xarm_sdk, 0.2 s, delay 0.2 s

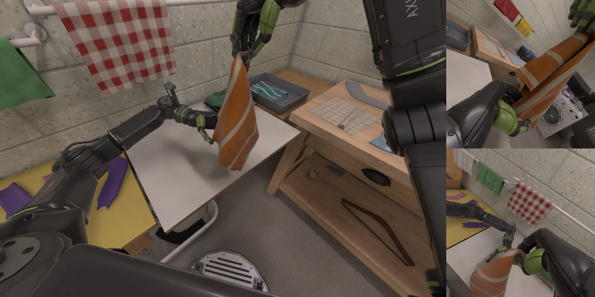R 451 46 386, -11 19 -98, 40 91 13, 0, tips 18 44 122, 22 58 126, 5 58 125, -12 52 122, -27 54 109. L 431 101 168, -76 -62 -21, -64 77 1, 42, tips 15 -18 124, 21 -75 125, 4 -75 125, -12 -76 122, -28 -77 110. Base. Head 12 48. Camera 101 18 495, 65 14 -74, 21 -98 0
right.set_servo_cartesian([450.6, 46.4, 385.7, 172.4, -10.2, 157.4])
right.set_gripper_position(0)
right.move_thumb(17.6, 44.3, 122.3)
right.move_index(21.6, 58.3, 126.0)
right.move_middle(4.5, 57.7, 124.8)
right.move_ring(-12.2, 52.3, 121.6)
right.move_little(-27.0, 54.4, 109.3)
left.set_servo_cartesian([430.6, 100.6, 168.2, 178.5, -77.9, -139.1])
left.set_gripper_position(372)
left.move_thumb(14.9, -18.1, 124.4)
left.move_index(20.9, -75.0, 125.3)
left.move_middle(4.3, -75.2, 125.4)
left.move_ring(-12.2, -75.9, 121.7)
left.move_little(-27.8, -77.1, 109.5)
base.move(0.0, 0.0, 0.0)
head.move(12.0, 47.9)

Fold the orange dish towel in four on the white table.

right.set_servo_cartesian([450.4, 46.3, 385.9, 172.4, -10.2, 157.4])
right.move_thumb(17.9, 60.2, 115.1)
right.move_index(20.4, 45.0, 120.8)
right.move_middle(4.1, 52.3, 122.9)
right.move_ring(-12.2, 52.2, 121.6)
right.move_little(-27.1, 55.2, 109.3)
left.set_servo_cartesian([423.3, 102.6, 172.3, 178.3, -77.9, -138.9])
left.set_gripper_position(180)
left.move_thumb(14.9, -29.4, 124.4)
left.move_index(20.9, -61.7, 125.3)
left.move_middle(4.3, -61.9, 125.5)
left.move_ring(-12.2, -62.3, 121.7)
left.move_little(-27.9, -68.5, 109.5)
base.move(0.1, 0.1, 0.0)
